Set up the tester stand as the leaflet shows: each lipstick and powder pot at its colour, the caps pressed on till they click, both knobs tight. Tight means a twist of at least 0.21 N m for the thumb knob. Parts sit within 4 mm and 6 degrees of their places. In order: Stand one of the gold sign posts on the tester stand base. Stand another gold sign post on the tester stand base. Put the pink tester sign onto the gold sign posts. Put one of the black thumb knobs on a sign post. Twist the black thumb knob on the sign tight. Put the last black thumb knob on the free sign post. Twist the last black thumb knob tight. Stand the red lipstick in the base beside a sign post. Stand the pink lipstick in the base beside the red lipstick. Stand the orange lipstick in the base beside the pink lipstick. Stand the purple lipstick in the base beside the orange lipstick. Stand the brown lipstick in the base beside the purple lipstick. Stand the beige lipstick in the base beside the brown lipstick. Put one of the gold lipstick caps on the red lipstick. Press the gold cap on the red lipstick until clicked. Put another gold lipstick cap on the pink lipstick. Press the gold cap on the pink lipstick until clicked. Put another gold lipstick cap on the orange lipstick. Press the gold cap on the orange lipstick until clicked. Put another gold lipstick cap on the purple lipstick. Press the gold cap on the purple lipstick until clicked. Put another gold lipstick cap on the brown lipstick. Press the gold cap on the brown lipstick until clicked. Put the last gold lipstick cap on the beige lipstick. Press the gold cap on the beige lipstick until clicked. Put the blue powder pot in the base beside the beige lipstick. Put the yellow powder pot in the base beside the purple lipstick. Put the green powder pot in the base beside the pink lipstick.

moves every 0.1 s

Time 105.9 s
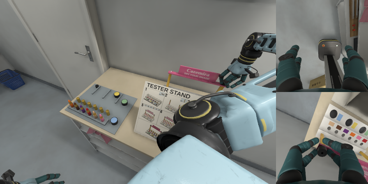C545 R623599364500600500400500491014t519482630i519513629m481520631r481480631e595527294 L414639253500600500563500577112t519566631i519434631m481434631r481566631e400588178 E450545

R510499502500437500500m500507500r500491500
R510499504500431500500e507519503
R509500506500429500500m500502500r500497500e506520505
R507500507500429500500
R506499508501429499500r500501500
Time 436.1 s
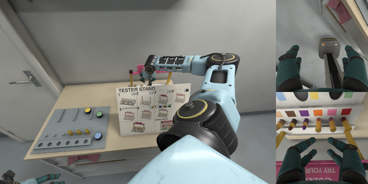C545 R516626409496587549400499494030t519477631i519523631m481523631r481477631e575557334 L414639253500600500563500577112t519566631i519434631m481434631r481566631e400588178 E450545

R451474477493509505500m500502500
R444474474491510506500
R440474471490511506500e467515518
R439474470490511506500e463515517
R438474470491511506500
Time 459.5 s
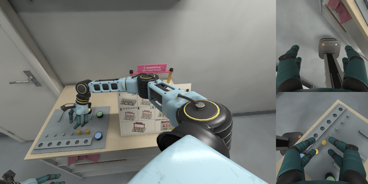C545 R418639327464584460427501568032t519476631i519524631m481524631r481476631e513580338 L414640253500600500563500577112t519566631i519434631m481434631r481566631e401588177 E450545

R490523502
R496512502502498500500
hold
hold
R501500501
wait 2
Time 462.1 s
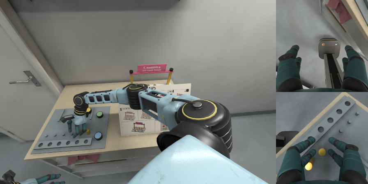C545 R411656322465585460424500565032t519476631i519524631m481524631r481476631e503587329 L414640253500600500563500577112t519566631i519434631m481434631r481566631e401588178 E450545

hold
R501500499t500511500i500488500m500489500r500512500
R501501498t500503499i500495499m500495499r500505499
Rt500504500i500496500m500495500r500504500
Rt500505500i500495500m500494500r500505500
Rt500504500i500496500m500495500r500504500
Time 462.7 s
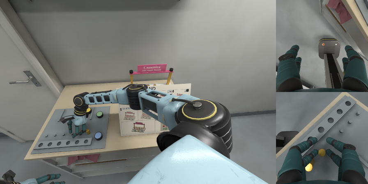C545 R411656322465585460424499565020t519482631i519518631m481518631r481482631e503588329 L414640253500600500563500577112t519566631i519434631m481434631r481566631e401588178 E450545

Rt500505500i500495500m500495500
Rt500501499i500498499m500496498r500503499
Rt500503499i500495498m500493497r500507498
Ri500496498
hold
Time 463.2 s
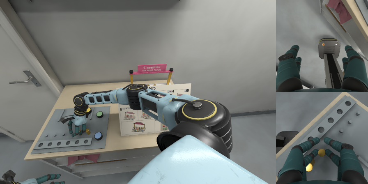C545 R411656322465585460424499565008t519487630i519512630m481515631r481483631e503588329 L414640253500600500563500577112t519566631i519434631m481434631r481566631e401588178 E450545

hold
R501490500
R501480500
R501465500e505485512
R503455501e508480515
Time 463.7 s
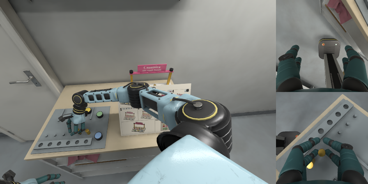C545 R411651322465585460424499565006t519488630i519510629m481515631r481483631e504586331 L414640253500600500563500577112t519566631i519434631m481434631r481566631e401588177 E450545

R508448506501503501500
R514446513502507502500
R523446522503512503500
R531447530504515504500
R538449535505518505500
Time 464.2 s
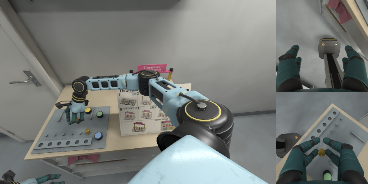C545 R417630328458585468432494573006t519488630i519510629m481515631r481483631e516577340 L414640253501600500563500577112t519566631i519434631m481434631r481566631e401588177 E450545

R541452539505520506500
R544456540504521506500e559477512
R546458540503521505500
R548461539502521505500
R550463538501521504500
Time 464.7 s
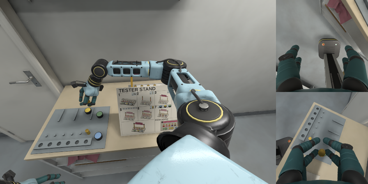C545 R434612345445582487457485589006t519488630i519510629m481515631r481483631e541568345 L414640253500600500563500577112t519566631i519434631m481434631r481566631e401588177 E450545

R552463538500521505500
R553464538499521504500
R554465537498522504500
R555468537498522504500
R557472536497522504500
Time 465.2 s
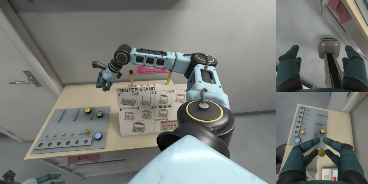C545 R455597361438578505486484598006t519488630i519510629m481515631r481483631e563560340 L414640253500600500563500577112t519566631i519434631m481434631r481566631e400588177 E450545

R559476535497523504500
R562483533496524503500
R564490531496524502500
R565499529495524500500e537487469
R565506526494524500500e531491470
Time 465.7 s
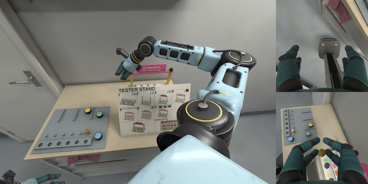C545 R480591376439576521520489597006t519488630i519510629m481515631r481483631e581552329 L414640253500600500563500577112t519566631i519434631m481434631r481566631e400588178 E450545

R565514523493524499500
R564520520493524498500
R563527518493524497500
R562531516493524497500
R561535516493524497500
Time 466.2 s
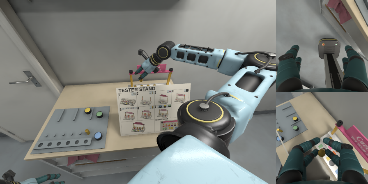C545 R506600385450580532551498586006t519488630i519510629m481515631r481483631e591548317 L414640253500600500563500577112t519566631i519434631m481434631r481566631e400588178 E450545

R559536517493523497500
R557538520494523497500
R554538524495524497500
R551539530496524497500
R547538535497524497500
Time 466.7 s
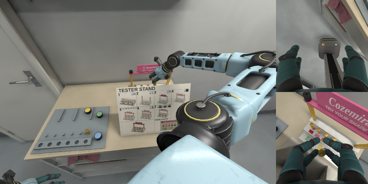C545 R529616395464585540577503564006t519488630i519510629m481515631r481483631e593546314 L414640253500600500563500577112t519566631i519434631m481434631r481566631e400588178 E450545

R541537540499524498500
R535534542501523498500
R525527538503519498500
R517520530503514498500
R509511519503509499500
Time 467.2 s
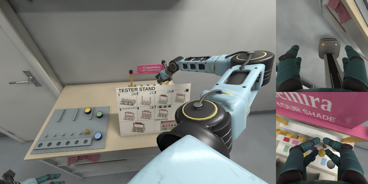C545 R543629411479585547592501539006t519488630i519510629m481515631r481483631e587550322 L414640253500600500563500577112t519566631i519434631m481434631r481566631e400588177 E450545

R504505510
hold
hold
hold
hold
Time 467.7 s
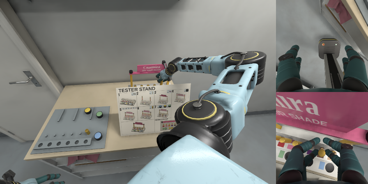C545 R544631414481585550594500535006t519488630i519510629m481515631r481483631e585551324 L414640253500600500563500577112t519566631i519434631m481434631r481566631e400588177 E450545

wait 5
R499499498
hold
hold
R500498498
hold
hold
R500499498
R500500499500500501500
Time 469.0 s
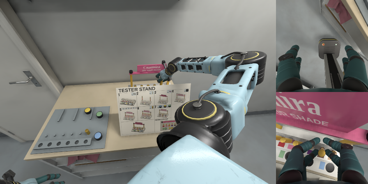C545 R544631414481585550594500535006t519488630i519510629m481515631r481483631e585551324 L414640253500600500563500577112t519566631i519434631m481434631r481566631e400588177 E450545

R501500500499500502500
R501501501499500503500
R501502500
R501505499
R501510498
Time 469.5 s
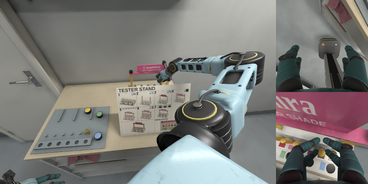C545 R544632414479585549594503535006t519488630i519510629m481515631r481483631e585552325 L414640253500600500563500577112t519566631i519434631m481434631r481566631e400588177 E450545

R500514498
R500517499
R501516499
R500514499
R500509498
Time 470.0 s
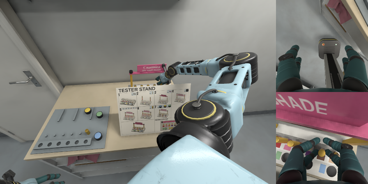C545 R544638414479585549594503535006t519488630i519510629m481515631r481483631e583553327 L414640253500600500563500577112t519566631i519434631m481434631r481566631e400588177 E450545

hold
hold
hold
hold
Rt500499500i500501500m500495498r500505498
Rt500494500i500506501m500501499r500500499
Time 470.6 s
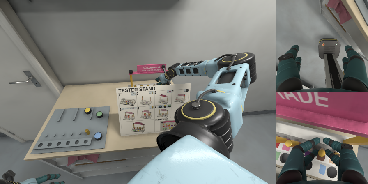C545 R544640414479585549594503535007t519488630i519510629m481515631r481483631e583554327 L414640253500600500563500577112t519566631i519434631m481434631r481566631e400588177 E450545

Rt500490501i500512502m500507500r500495500
Rt500489501i500513502m500508500r500493500
Rm500508500r500493500
Rr500496500
Rm500502500
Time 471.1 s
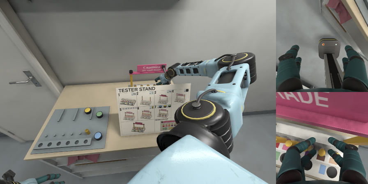C545 R544640414479585549594503535031t519476631i519524631m481524631r481476631e583554327 L414640253500600500563500577112t519566631i519434631m481434631r481566631e400588177 E450545

hold
R501498499
R500496499
R500491498
R499484497
R500481497
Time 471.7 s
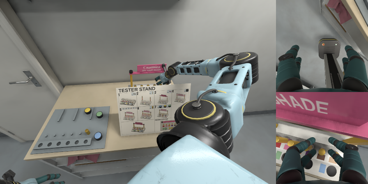C545 R544637414479585549594503535032t519476631i519524631m481524631r481476631e584553326 L414640253500600500563500577112t519566631i519434631m481434631r481566631e400588177 E450545

R500484497
R500490498
hold
hold
hold
hold
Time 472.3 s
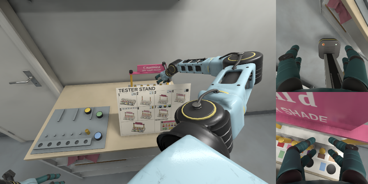C545 R544634414479585549594503535032t519476631i519524631m481524631r481476631e585552325 L414640253500600500563500577112t519566631i519434631m481434631r481566631e400588177 E450545

Rt500505500i500495500m500496500r500505500
R499500499
Rt500505500i500495500m500496500r500505500
Rt500505500i500495500m500496500r500505500
Rt500505500i500495500m500496500r500505500
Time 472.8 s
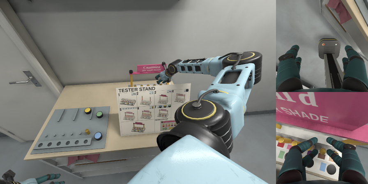C545 R544634414479585549594503535021t519482631i519519631m481520631r481481631e584552325 L414640253500600500563500577112t519566631i519434631m481434631r481566631e400588177 E450545

Rt500505500i500495500m500496500r500505500
Rt500505500i500495500m500496500r500505500
R500500498t500505500i500495500m500496500r500505500
R500501498t500505500i500495500m500496500r500505500
R500502498t500505500i500495500m500496500r500505500
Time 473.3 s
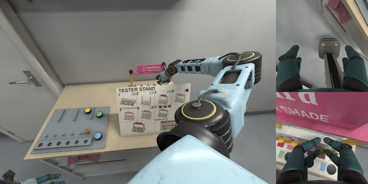C545 R544635414479585549594503535005t519490631i519511631m481514631r481489631e584552325 L414640253500600500563500577112t519566631i519434631m481434631r481566631e400588177 E450545

R500503499t500505500i500495500m500496500r500505500
R500504499t500505500i500495500m500496500r500505500
R500505499i500495500m500501500r500505500
R500506499t500505497i500492496m500493497r500508496
R500507498t500506497i500491496m500492497r500508496
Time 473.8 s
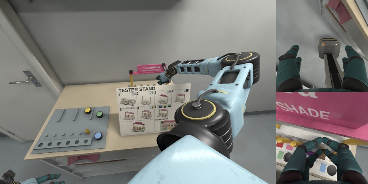C545 R544636414479585549594503535000t519494631i519507632m481512631r481494631e584552326 L414640253500600500563500577112t519566631i519434631m481434631r481566631e400588178 E450545

R500509499t500505497
hold
hold
hold
hold
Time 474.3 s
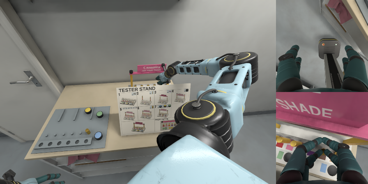C545 R544636415479585549594503535000t519495631i519507631m481513631r481494630e584553328 L414640253500600500563500577112t519566631i519434631m481434631r481566631e400589179 E450545

R501494499
R500482498t500499499i500498498m500495498r500501499e507497493
R498473496t500489501i500509500m500504500r500490501e510495489
R496468492500500500500t500483501i500517500m500514501r500481502
R491466480498500499500t500484501i500517501m500514501r500482502
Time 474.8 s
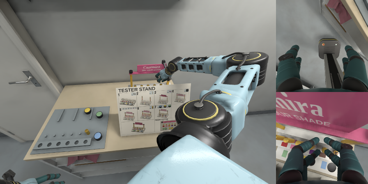C545 R543629412479585549594503535017t519483631i519516631m481517631r481485631e586551323 L414639253500600500563500577112t519566631i519434631m481434631r481566631e400588177 E450545

R485462470495500499500
R479459461493500498500r500494500
R475457455491501498500
R473457451491501497500
R472457449490500497500
